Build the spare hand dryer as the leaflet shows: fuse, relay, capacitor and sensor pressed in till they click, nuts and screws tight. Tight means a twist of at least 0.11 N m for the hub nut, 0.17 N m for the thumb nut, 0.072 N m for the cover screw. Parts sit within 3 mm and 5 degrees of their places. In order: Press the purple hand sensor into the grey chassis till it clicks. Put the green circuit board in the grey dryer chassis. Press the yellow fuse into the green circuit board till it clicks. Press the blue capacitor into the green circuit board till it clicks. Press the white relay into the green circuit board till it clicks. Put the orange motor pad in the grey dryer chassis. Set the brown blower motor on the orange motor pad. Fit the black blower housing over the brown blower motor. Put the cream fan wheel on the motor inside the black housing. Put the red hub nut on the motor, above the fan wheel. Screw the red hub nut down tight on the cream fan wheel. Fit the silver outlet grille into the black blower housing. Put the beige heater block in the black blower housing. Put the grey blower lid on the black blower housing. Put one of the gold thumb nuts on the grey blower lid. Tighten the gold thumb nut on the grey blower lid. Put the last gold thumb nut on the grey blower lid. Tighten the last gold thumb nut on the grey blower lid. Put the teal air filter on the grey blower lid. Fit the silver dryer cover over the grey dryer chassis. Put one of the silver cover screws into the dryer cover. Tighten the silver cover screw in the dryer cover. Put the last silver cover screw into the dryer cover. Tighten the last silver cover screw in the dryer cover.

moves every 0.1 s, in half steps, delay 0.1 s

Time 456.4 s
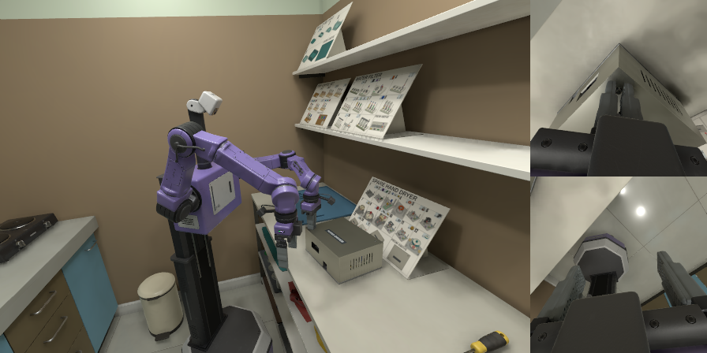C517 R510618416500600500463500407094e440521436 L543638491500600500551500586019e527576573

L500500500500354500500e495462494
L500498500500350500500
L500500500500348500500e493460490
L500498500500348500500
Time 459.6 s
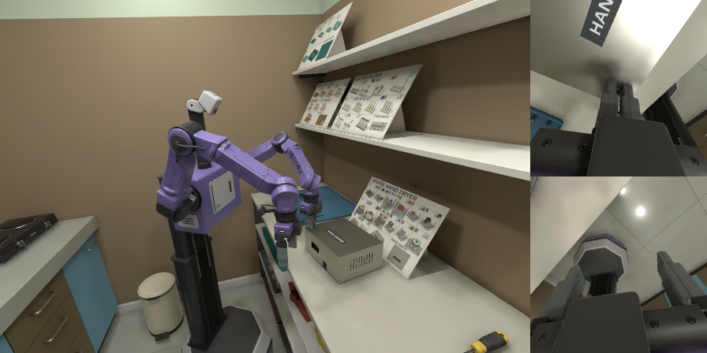C517 R510618416500600500463500407094e440520435 L543638491500600501406500466007e521554566

L500500497497652500500e522552524
L499500498500654500500
L499500498500654500500e518554519
L499500498500654500500
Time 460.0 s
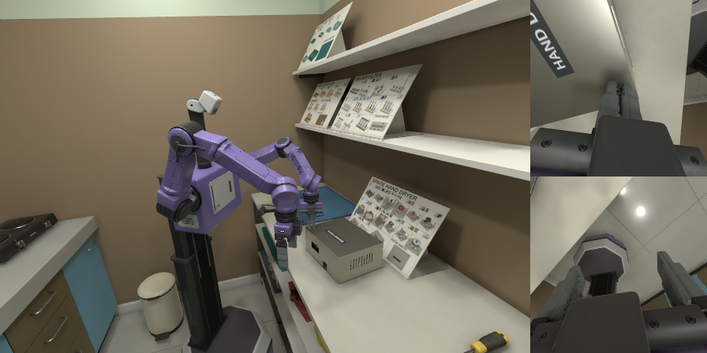C517 R510618416500600500463500407094e440520435 L543638491500600501407500536007e524561569

L499500498498652501500
L499500498498652501500e512548513
L499500498498652501500
L499500498498652501500e510550510
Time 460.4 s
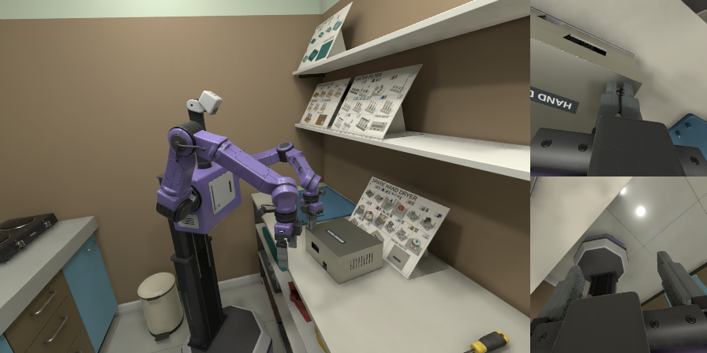C517 R510618416500600500463500407094e440520435 L543638491500600501462500592007e526568571

L499500498498652501500
L499500498500654500500e506546508
L497500500500638500514
L497500500500564500509
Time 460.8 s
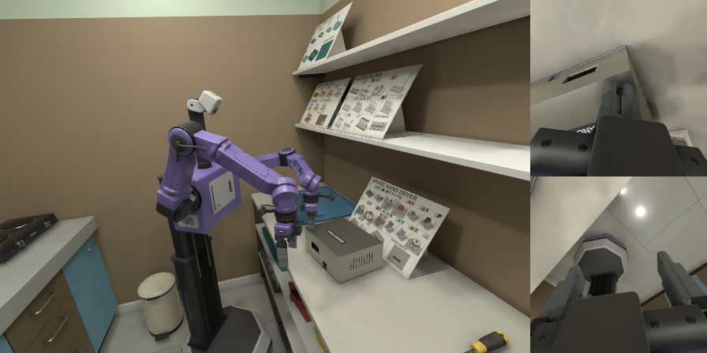C517 R510618416500600500463500407094e440520436 L543638491500600500540500592021e527575573

L498500501500474500500e500498500
L501500502500402500500
L501500502500364500500
L500500500500352500500e494458495
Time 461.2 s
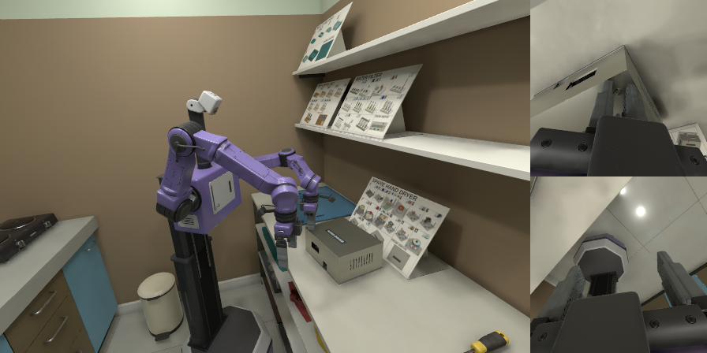C517 R510618416500600500463500407094e440520435 L543638491500600500515500599016e527573572

L500500500500348500500
L500500500500348500500e491458491
L500498500500348500500
L500498500500348500500e489458488
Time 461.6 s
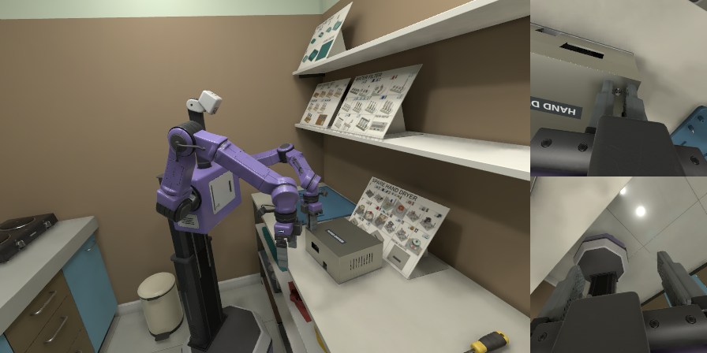C517 R510618416500600500463500407094e441520435 L543638491500600500439500579016e526566571

L500498500500348500500
L499500498500346500500
L500500500500346500500e483452480
L500498500500346500500
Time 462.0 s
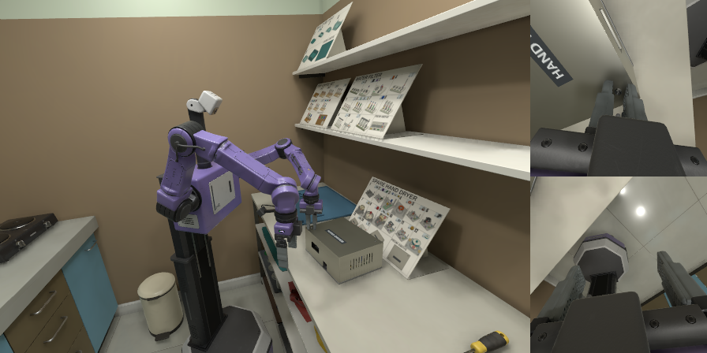C517 R510618416500600500463500407094e441520435 L543638491500600500401500510016e523559568

L500498500500348500500e480456480
L500498500500348500500
L500500500500348500500e477456475
L500498500500348500500
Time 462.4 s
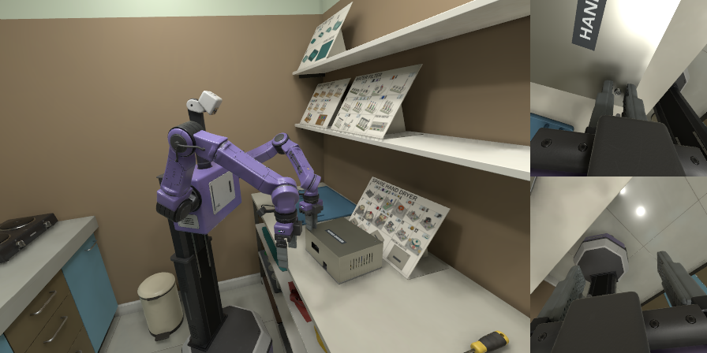C517 R510618416500600500463500407094e440520436 L543638491500600500424500435016e520551565

L500498500500348500500e471454469
L500498500500346500500
L500500500500346500500e466456463
L501500502500346500500
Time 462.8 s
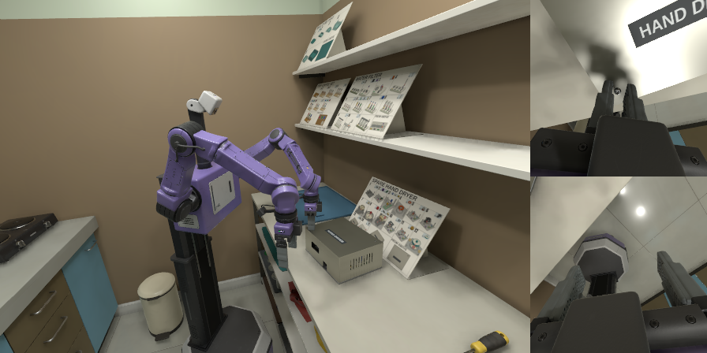C517 R510618416500600500463500407094e440521436 L542638491500600500495500400016e515544560

L501500502500354500500
L501498502500392500500e472472471
hold
hold
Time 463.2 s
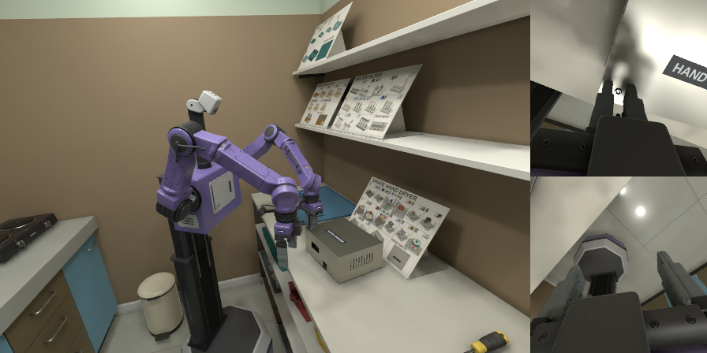C517 R510618416500600500463500407094e440520436 L543638491500600500556500417016e510539555

hold
hold
hold
hold
L499502498500544500484
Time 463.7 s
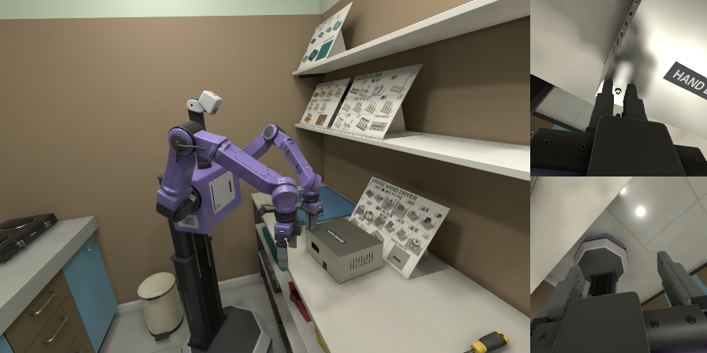C517 R510618416500600500463500407094e440520436 L543638491500600500559500419016e510539554

L500502500500590500500e526524526
L500502500500630500500
L500502500500646500500e540544542
L500502500500652500500
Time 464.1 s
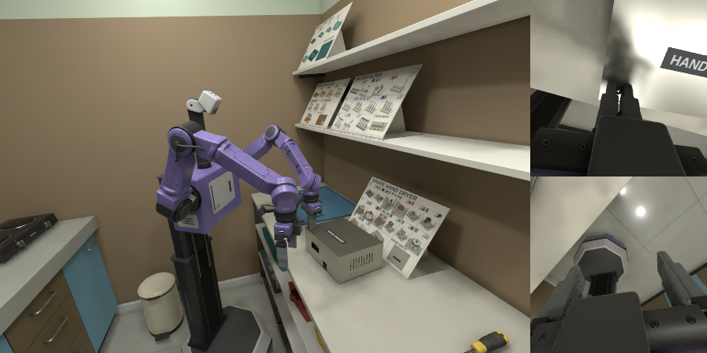C517 R510618416500600500463500407094e441520435 L542638491500600500519500402007e514543559

L502502499500652500500
L502502499498652501500e533552535
L502502499498652501500
L502502499498654501500e529554533
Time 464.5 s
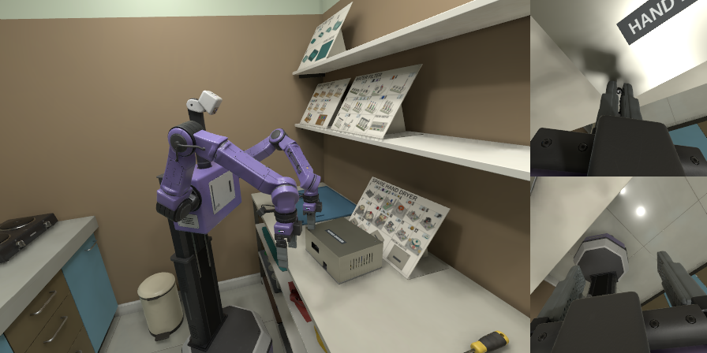C517 R510618416500600500463500407094e440520435 L542638491500600501442501418007e519550564

L500502497498654501500
L500502497500654500500e524554527
L500502497500652500500
L499502498500652500500e521556522
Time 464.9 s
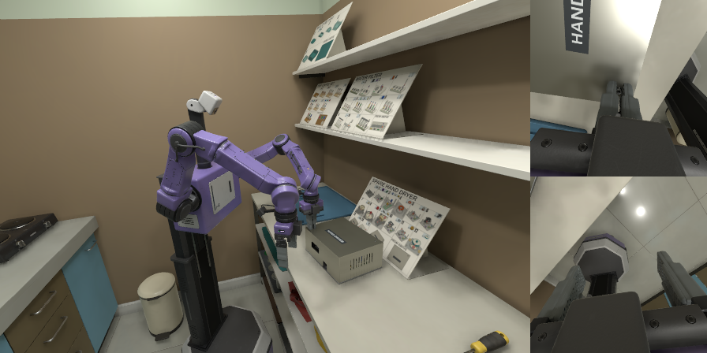C517 R510618416500600500463500407094e440520435 L543638491500600501400500496007e523558568

L499502498498652501500
L499502498498654501500
L499502498498654501500e513550515
L499502498500654500500
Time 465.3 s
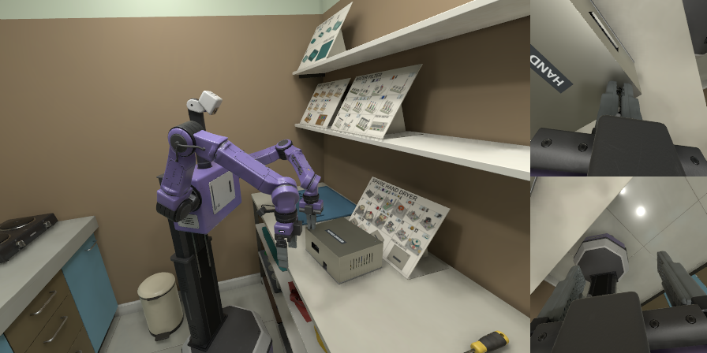C517 R510618416500600500463500407094e440520435 L543638491500600500428500570007e525565571

L499502498500654500500e511552512
L499502498500654500500
L499502498501654502500e507548507
L499502498501654502500
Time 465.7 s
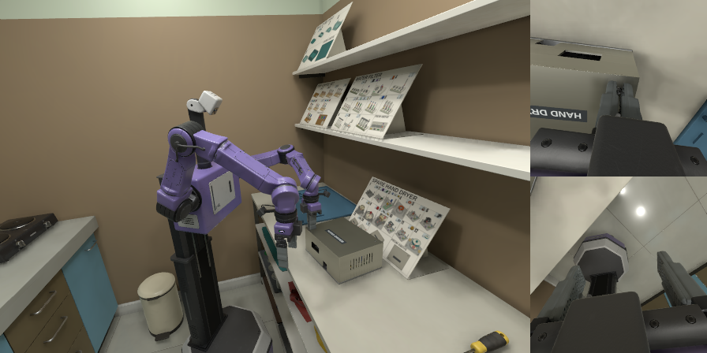C517 R510618416500600500463500407094e440520435 L543638491501600500491500600007e527572572

L497502500501638502514e505544506
L498502501498562501509
L498500501498474501500
L500498500500402500500e497476500
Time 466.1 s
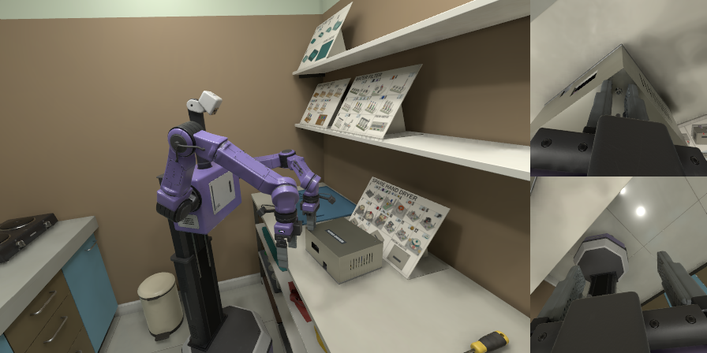C517 R510618416500600500463500407094e440520435 L543638491500600500550500587016e527576573

L500498500500366500500
L500500500500352500500
R500500500 L500500500500348500500e493456493
L500500500500348500500
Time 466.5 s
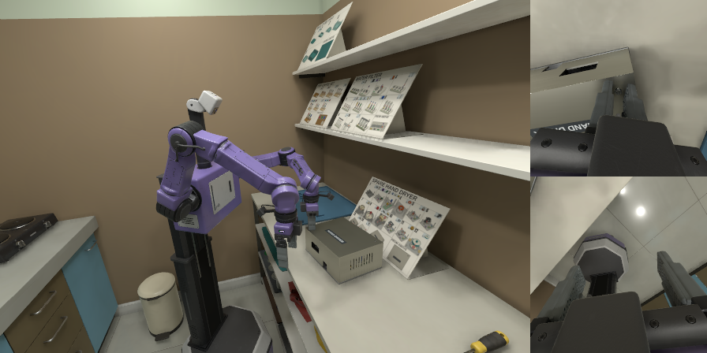C517 R510618416500600500463500407094e441520435 L543638491500600500475500597016e526570572

L499498498500348500500e490458490
L500498500500348500500
L500498500500346500500
L500500500500346500500e486452483
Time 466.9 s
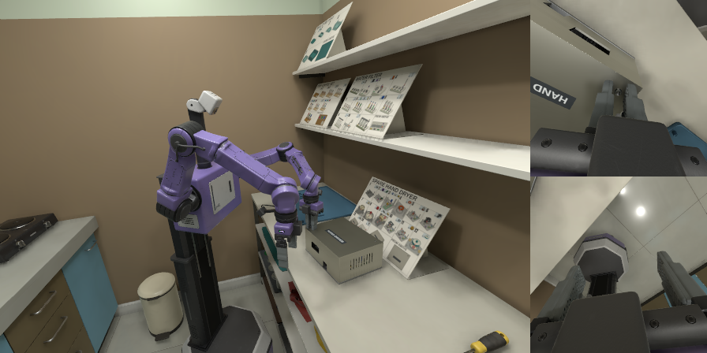C517 R510618416500600500463500407094e441520436 L543638491500600500413500549016e525563570

L500500500500346500500
L500500500500348500500e483456480
L500498500500348500500
L500498500500348500500e478454476
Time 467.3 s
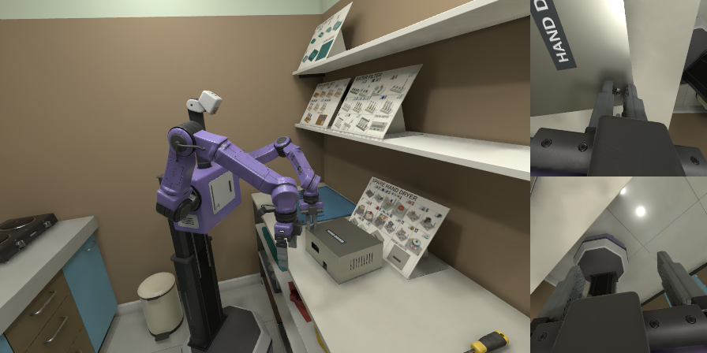C517 R510618416500600500463500407094e441520436 L543638491500600500402500480016e522555567

L500498500500348500500
L500498500500348500500e475454472
L500500500500346500500
L500500500500346500500e468456466
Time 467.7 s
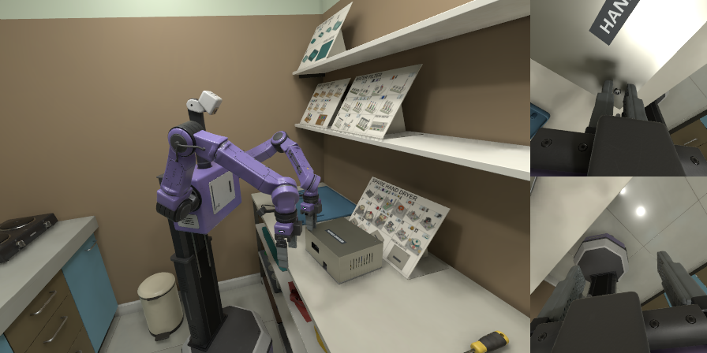C517 R510618416500600500463500407094e441520436 L542638491500600500447500415016e518548563

L501500502500346500500
L501498502500348500500
L501498502500356500500e463460463
L500498500500392500500
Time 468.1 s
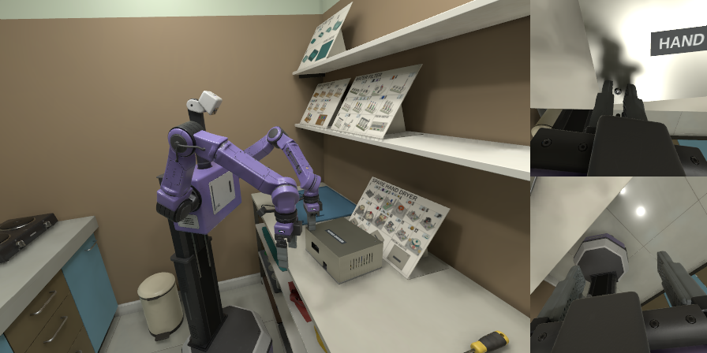C517 R510618416500600500463500407094e440521436 L542638491500600500525500403016e512541556

L500500500500444500484
L500500500500518500500
R500500500 L500500500500580500500e523524525
L500500500500624500500
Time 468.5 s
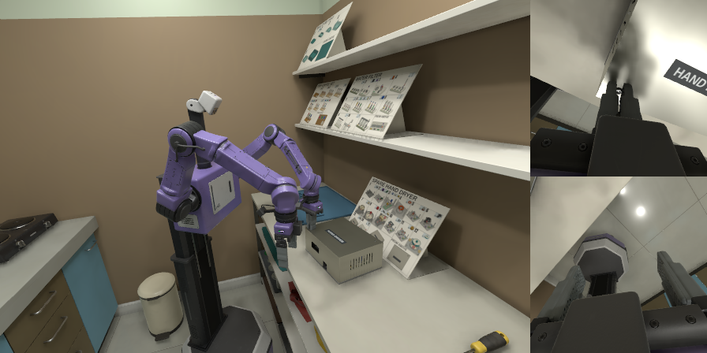C517 R510618416500600500463500407094e441520436 L542638491500600500550500414007e511540556

L500500500500644500500
L502500499498650501500e539548541
L502500499498652501500
L502500499498652501500e535554539
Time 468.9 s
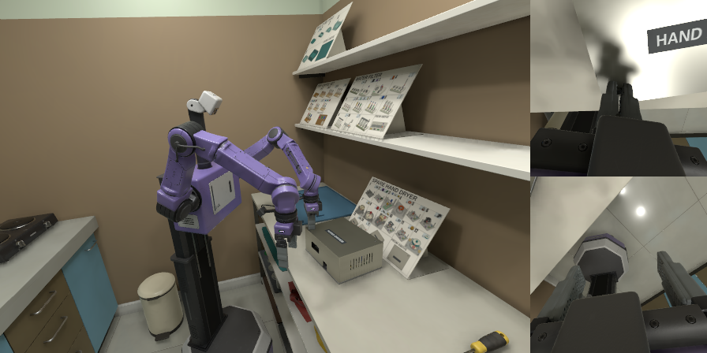C517 R510618416500600500463500407094e440520435 L542638491500600501479501402007e517547562

L502500499498652501500
L500500497500652500500e528552532
L500500497500652500500
L500500497500654500500
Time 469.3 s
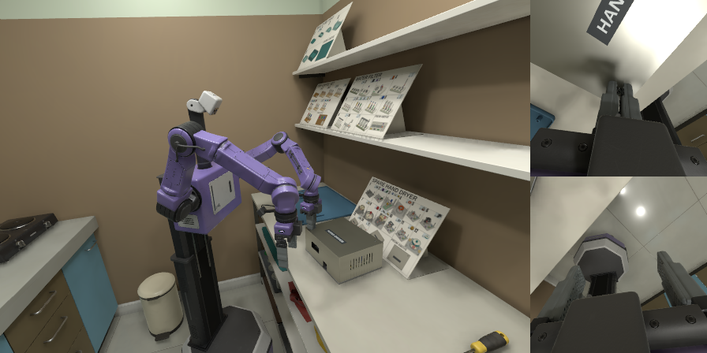C517 R510618416500600500463500407094e440520435 L543638491500600501410500457007e521554567

L499500498498654501500e521552522
L499500498498654501500
L499500498498652501500e518556522
L499500498498652501500
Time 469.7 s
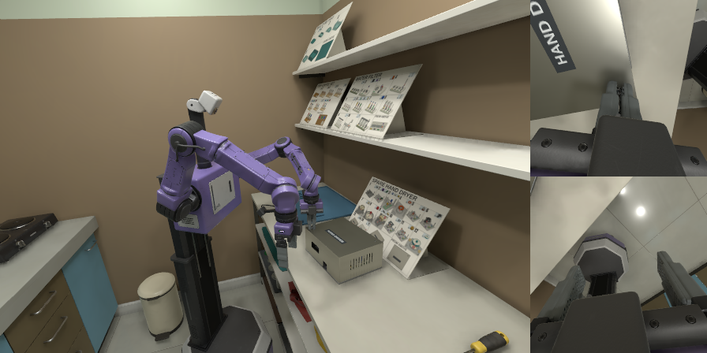C517 R510618416500600500463500407094e440520435 L543638491500600501404500526007e524562570

L500500500498652501500
L500500500500654500500e511548512
L500500500499654498500
L500500500500654500500
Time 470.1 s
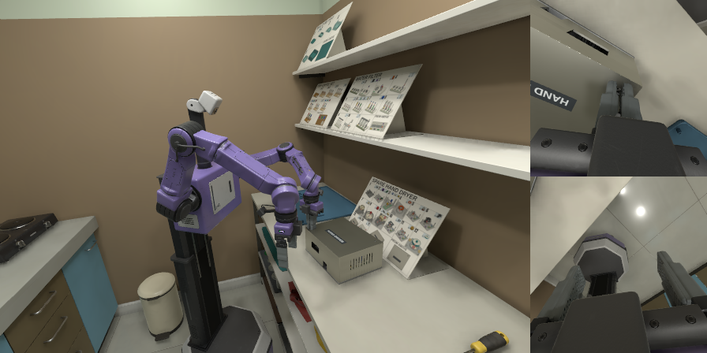C517 R510618416500600500463500407094e440520435 L543638491500600500452499588007e526569572

L500500500500654500500e507548510
L500500500500654500500
L500500500498646501500
L500500500498608501500
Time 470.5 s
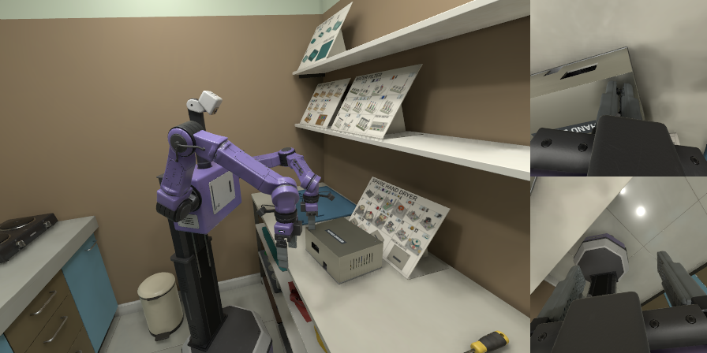C517 R510618416500600500463500407094e440520435 L543638491500600501531499595007e527576573

L499500498500564500500
hold
hold
hold
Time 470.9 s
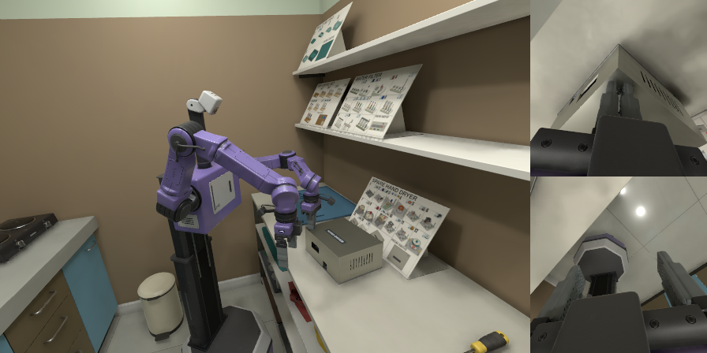C517 R510618416500600500463500407094e440520435 L543638491500600501564499577007e527577573

hold
L500500500498456501515e500496503
L500500500498410501509
L500500500500370500500e496468498
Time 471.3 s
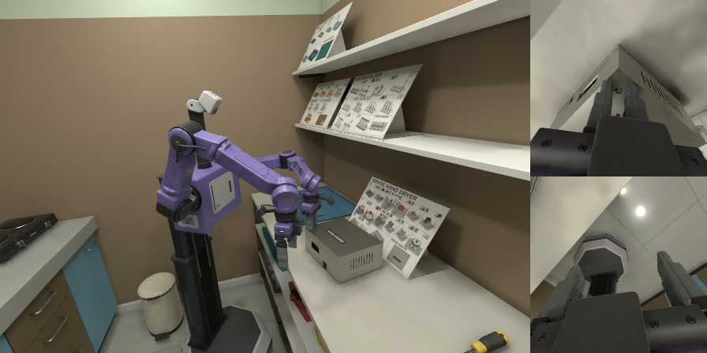C517 R510618416500600500463500407094e441520435 L543638491500600500543500590016e527577573

L500500500500360500500
L498500501500392500500
L500500500500444500484
L500500500500518500500e501508502
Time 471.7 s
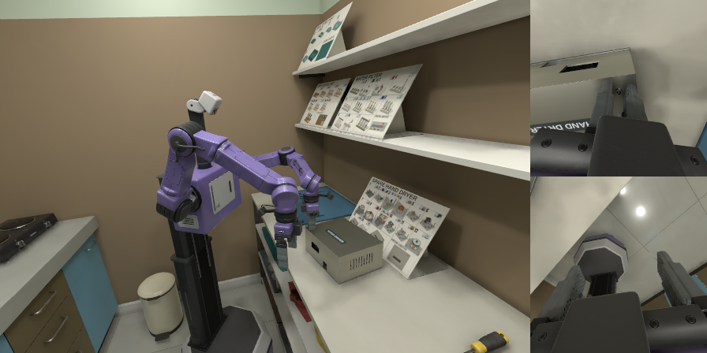C517 R510618416500600500463500407094e440521435 L543638491500600500492500600007e526571572

L500500500500582500500
L500500500500624500500e505538504
L500500500500638500500
L500500500500606500500
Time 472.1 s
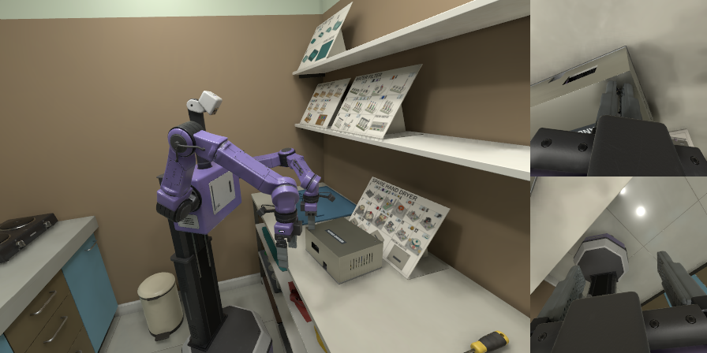C517 R510618416500600500463500407094e440521435 L543638491500600500540500592007e527575573

L500500500500564500500
hold
L500500500500510500500
hold
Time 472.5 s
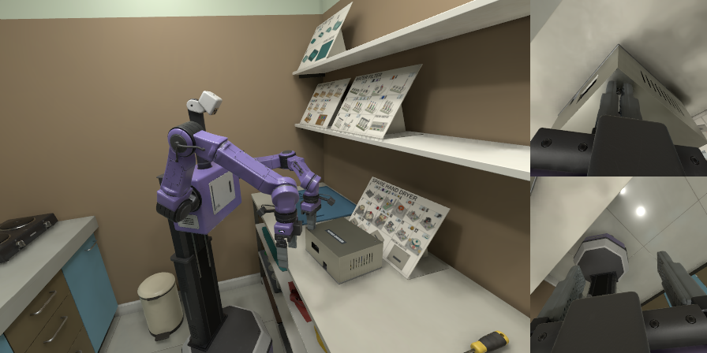C517 R510618416500600500463500407094e440521436 L543638491500600500564500577007e527577573

hold
hold
L500500500500500500515
L500500500500500500514
hold
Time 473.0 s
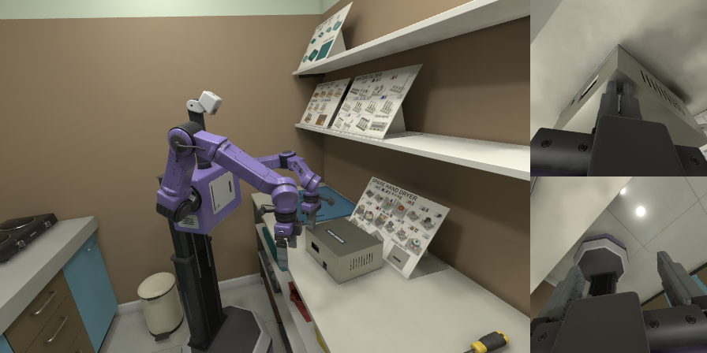C517 R510618416500600500463500407094e440521436 L543638491500600500564500577022e527577573

hold
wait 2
L504480505500496500500e500494503
L510464510500488500500e498486511
L527458527500470500500e496478525
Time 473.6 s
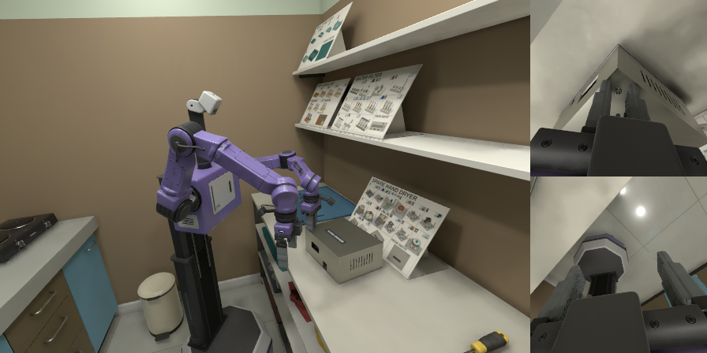C517 R510618416500600500463500407094e440521436 L543637491500600500564500577021e527577573

L544468547500452500500e495480538
L562488572500430500500e493482555
L570504590500414500500e491488566
L571514602500402500500e489492570
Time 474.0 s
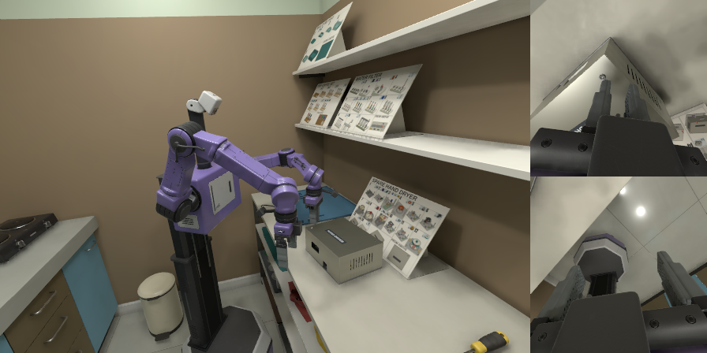C517 R510618416500600500463500407094e440520435 L551633500500600500536500593021e526574580

L563520608500398500500e485496575
L552524610502396499500e480496578
L539526612502394499500e477498578
L528530613500394500500e473500582
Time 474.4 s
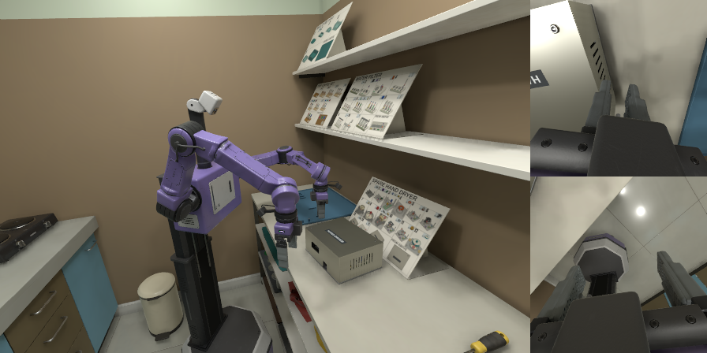C517 R510618416500600500463500407094e440520435 L560636517500600500482500598021e524573592

L516532614500394500500e466502586
L504532618500396500500e462506587
L491532617501396502500
L478532620501396502500
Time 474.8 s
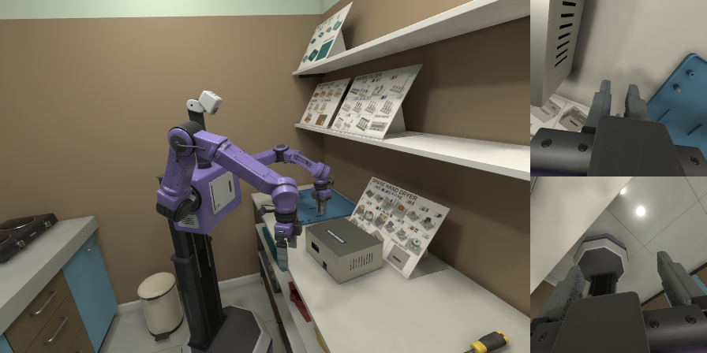C517 R510618416500600500463500407094e440520435 L562641532500600500437500578021e518574606

L468532619501396502500
L457532618500400500500
L451530610500406500500
L456524589500424500500
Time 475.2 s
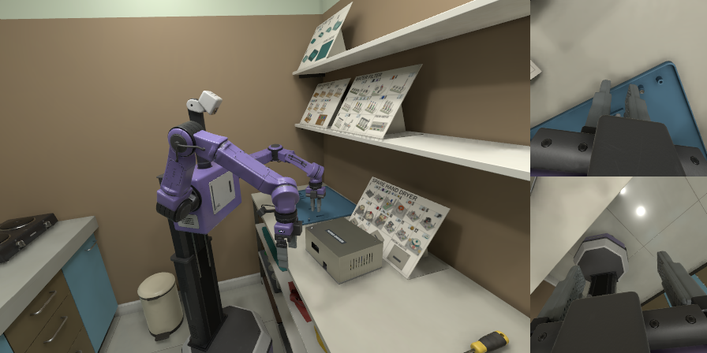C517 R510618416500600500463500407094e441520435 L557645551500600500406501534021e508576620

L462518564501444502500
L477510536501466502500
L488504518
hold
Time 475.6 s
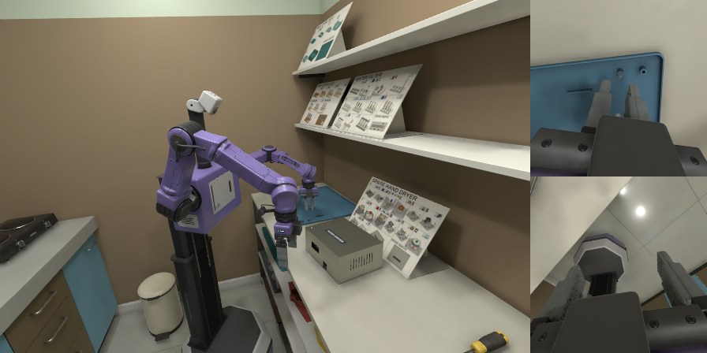C517 R510618416500600500463500407094e440520435 L551648561500600500400500503021e501578627

hold
hold
L501522502
L501544502
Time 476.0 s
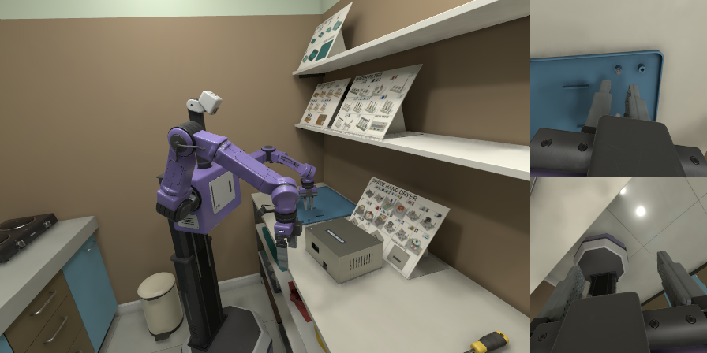C517 R510618416500600500463500407094e440520435 L551649561500600500400500503021e501578627

L501566502e511516492
L501574502e511520492
L500568500
L498554501
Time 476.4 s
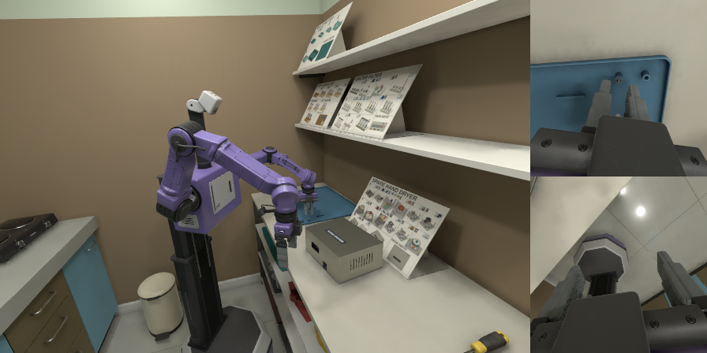C517 R510618416500600500463500407094e440520435 L552659561500600500400500503021e503580625

L500534500
hold
hold
L500502500500500500479
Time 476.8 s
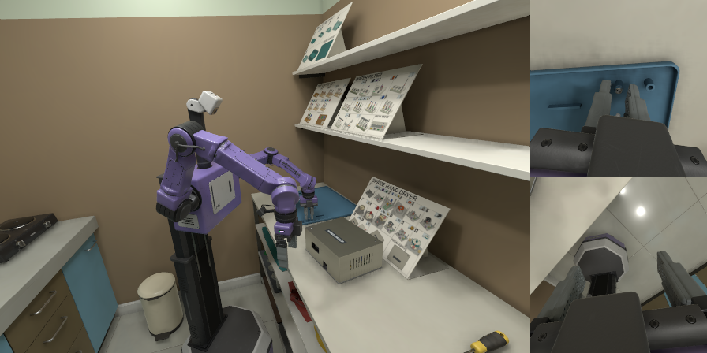C517 R510618416500600500463500407094e440520435 L552663561500600500400500503021e504581625

hold
hold
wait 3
L500484500
L500468500
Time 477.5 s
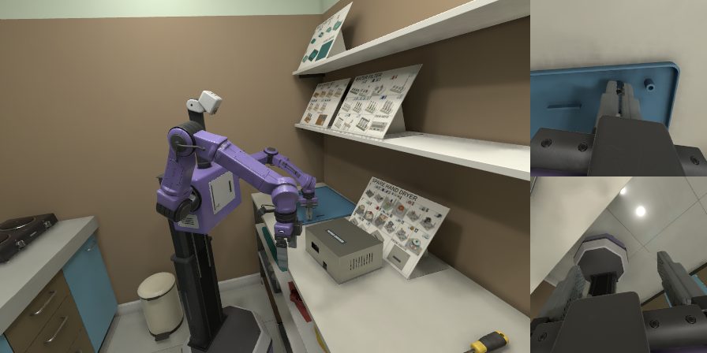C517 R510618416500600500463500407094e440520435 L552663561500600500400500503007e504581625

L500460500
L499462498
L499474498
hold
